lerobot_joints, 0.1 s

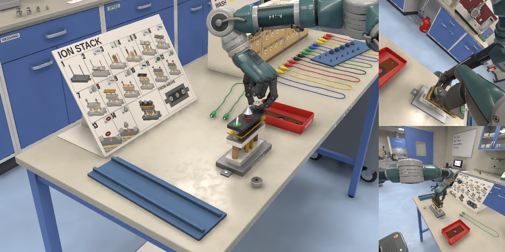R joints 116 61 -127 77 -64 115 18, 437 -427 144, 0 0 -100, -99 11 0, 17, tips 13 29 124, 24 61 125, 6 62 125, -10 42 56, -22 41 51. Torso joints 676. Base. Camera 167 529 636, 38 -78 -50, -90 -44 0
{"j1.pos": 116.1, "j2.pos": 61.3, "j3.pos": -127.1, "j4.pos": 76.7, "j5.pos": -63.9, "j6.pos": 114.8, "j7.pos": 17.9, "grip.pos": 18, "thumb_x.pos": 12.5, "thumb_y.pos": 29.0, "thumb_z.pos": 124.0, "index_x.pos": 24.1, "index_y.pos": 60.7, "index_z.pos": 124.9, "middle_x.pos": 5.8, "middle_y.pos": 61.9, "middle_z.pos": 125.0, "ring_x.pos": -10.0, "ring_y.pos": 42.0, "ring_z.pos": 56.2, "little_x.pos": -21.8, "little_y.pos": 41.4, "little_z.pos": 51.0, "t1.pos": 676.4, "forward.pos": 0.0, "left.pos": 0.0, "turn_left.pos": 0.0}

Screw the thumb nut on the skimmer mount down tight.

{"j1.pos": 115.1, "j2.pos": 64.9, "j3.pos": -125.3, "j4.pos": 72.2, "j5.pos": -53.2, "j6.pos": 110.3, "j7.pos": 40.0, "grip.pos": 2, "thumb_x.pos": 18.9, "thumb_y.pos": 50.8, "thumb_z.pos": 117.0, "index_x.pos": 21.8, "index_y.pos": 50.1, "index_z.pos": 121.2, "middle_x.pos": 5.6, "middle_y.pos": 52.6, "middle_z.pos": 121.5, "ring_x.pos": -10.1, "ring_y.pos": 42.6, "ring_z.pos": 55.6, "little_x.pos": -21.3, "little_y.pos": 41.0, "little_z.pos": 51.2, "t1.pos": 676.2, "forward.pos": -0.1, "left.pos": 0.0, "turn_left.pos": 0.0}
